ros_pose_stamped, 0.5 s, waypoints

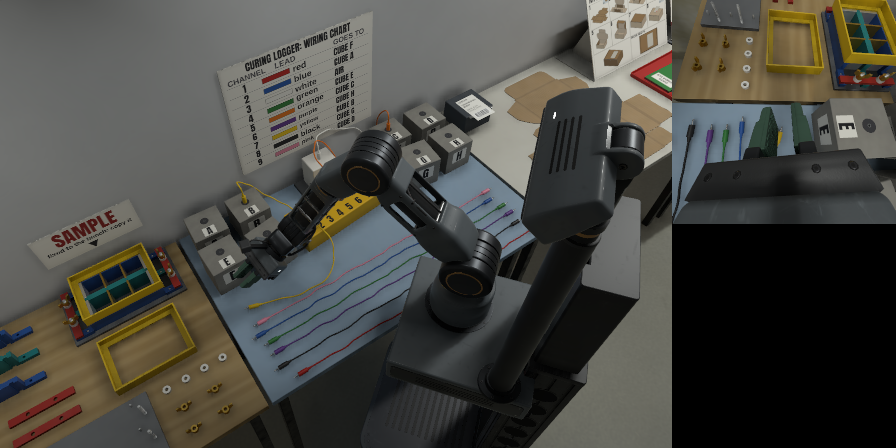R 574 104 149, 56 63 -55, 82 -51 25, 20. Base. Camera 79 667 1242, 24 -57 -78, -94 -34 -4
pose: {position: {x: 0.5741, y: 0.1035, z: 0.1489}, orientation: {x: -0.740, y: -0.476, z: -0.458, w: 0.128}}
gripper: {position: 0.0201}
base: {forward: 0.0000, left: 0.0000, turn_left: 0.000}

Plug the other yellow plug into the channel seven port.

pose: {position: {x: 0.5616, y: 0.0991, z: 0.0879}, orientation: {x: -0.821, y: -0.277, z: -0.474, w: 0.159}}
base: {forward: 0.0003, left: 0.0000, turn_left: 0.000}
